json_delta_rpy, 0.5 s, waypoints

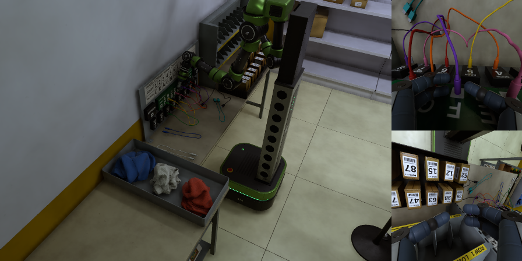R 299 -322 314, 11 46 -88, -24 87 43, 22, tips 0 -20 130, 12 18 131, -12 19 130. L 547 173 188, 8 -16 -98, 12 98 -15, 23, tips 0 21 129, 12 -19 131, -12 -19 130. Base. Camera -423 1809 1490, 35 -66 -67, -88 -48 1

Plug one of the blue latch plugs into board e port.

{"right": {"position": {"x": -0.5, "y": 0.5, "z": 0.2}, "rotation": {"roll": 0.6, "pitch": 0.2, "yaw": -0.7}, "thumb": {"thumb_x": 0.0, "thumb_y": -0.2, "thumb_z": 0.1}, "index": {"index_x": 0.0, "index_y": 0.3, "index_z": 0.1}, "middle": {"middle_x": 0.0, "middle_y": 0.1, "middle_z": 0.1}}, "left": {"position": {"x": -30.3, "y": 19.5, "z": 46.3}, "thumb": {"thumb_x": 0.0, "thumb_y": -1.0, "thumb_z": 0.2}, "index": {"index_x": 0.0, "index_y": 0.8, "index_z": -0.5}, "middle": {"middle_x": 0.0, "middle_y": -0.3, "middle_z": -0.1}}, "base": {"forward": 0.0, "left": -0.2, "turn_left": 0.0}}
